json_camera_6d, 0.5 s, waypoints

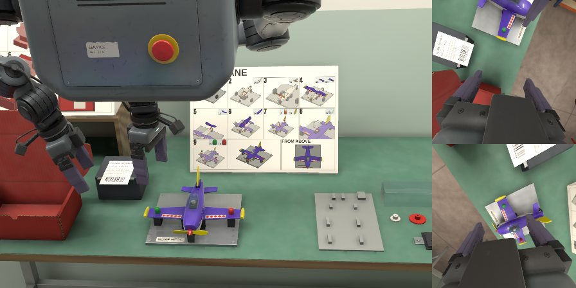R -153 57 1435, 5 86 51, 35 -49 80, 94. L -310 73 1407, 39 78 49, 8 50 -86, 94. Base. Camera 1737, -5 -86 -50
{"right": {"position": [-0.153, 0.057, 1.435], "rotation": [-0.935, -0.134, 0.330, 0.351, -0.490, 0.798], "gripper": 0.094}, "left": {"position": [-0.310, 0.073, 1.407], "rotation": [0.916, -0.377, -0.135, 0.078, 0.500, -0.863], "gripper": 0.094}, "base": [0.000, 0.000, 0.000]}

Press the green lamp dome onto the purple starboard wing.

{"right": {"position": [-0.154, 0.053, 1.432], "rotation": [-0.935, -0.135, 0.329, 0.351, -0.489, 0.798], "gripper": 0.094}, "left": {"position": [-0.309, 0.073, 1.407], "rotation": [0.916, -0.377, -0.135, 0.078, 0.499, -0.863], "gripper": 0.094}, "base": [0.000, 0.000, 0.000]}
